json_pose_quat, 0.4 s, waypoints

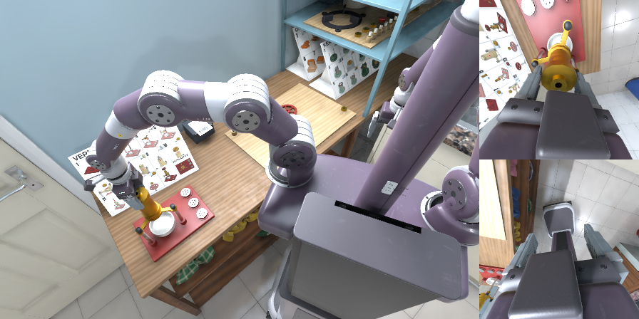R 369 -50 264, 0 0 -100, 0 -100 0, 94. L -142 629 257, -1 1 -100, -80 -60 0, 66. Base. Camera -330 82 948, 51 34 -79, 43 -90 -12
{"right": {"position": [0.369, -0.050, 0.264], "rotation": [0.001, 1.000, 0.000, 0.000], "gripper": 0.094}, "left": {"position": [-0.142, 0.629, 0.257], "rotation": [0.005, -0.894, 0.447, 0.006], "gripper": 0.066}, "base": [0.000, 0.000, 0.000]}

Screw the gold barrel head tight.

{"left": {"rotation": [0.007, -0.898, 0.439, 0.004], "gripper": 0.078}}
